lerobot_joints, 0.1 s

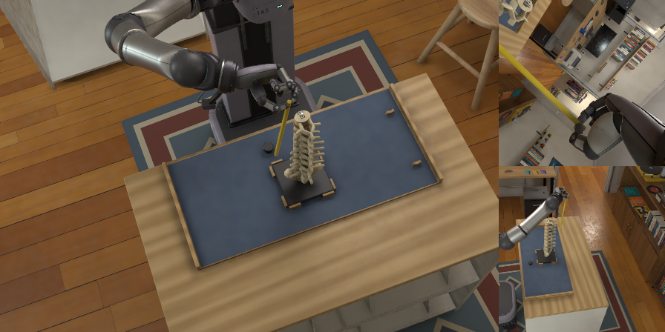R joints 127 51 85 76 -28 -51 -121, 580 -109 1391, 89 40 -23, -41 91 0, 0, tips 14 30 90, 16 44 91, 6 38 53, -9 37 47. Torso joints 807. Base. Camera 1182 -318 2475, -43 8 -90, 33 94 -7
{"j1.pos": 126.8, "j2.pos": 51.4, "j3.pos": 85.0, "j4.pos": 76.2, "j5.pos": -27.6, "j6.pos": -51.1, "j7.pos": -120.9, "grip.pos": 0, "thumb_x.pos": 14.3, "thumb_y.pos": 30.0, "thumb_z.pos": 89.7, "index_x.pos": 16.0, "index_y.pos": 43.6, "index_z.pos": 91.4, "middle_x.pos": 5.7, "middle_y.pos": 37.8, "middle_z.pos": 52.9, "ring_x.pos": -9.1, "ring_y.pos": 36.6, "ring_z.pos": 46.5, "t1.pos": 806.7, "forward.pos": 0.0, "left.pos": 0.0, "turn_left.pos": 0.0}

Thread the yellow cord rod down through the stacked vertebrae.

{"j1.pos": 138.4, "j2.pos": 53.4, "j3.pos": 78.6, "j4.pos": 91.9, "j5.pos": -37.4, "j6.pos": -34.6, "j7.pos": -104.8, "grip.pos": 0, "thumb_x.pos": 17.7, "thumb_y.pos": 49.2, "thumb_z.pos": 77.4, "index_x.pos": 20.9, "index_y.pos": 23.6, "index_z.pos": 73.3, "middle_x.pos": 5.7, "middle_y.pos": 37.8, "middle_z.pos": 52.9, "ring_x.pos": -9.1, "ring_y.pos": 36.6, "ring_z.pos": 46.5, "t1.pos": 806.7, "forward.pos": 0.0, "left.pos": 0.0, "turn_left.pos": 0.0}
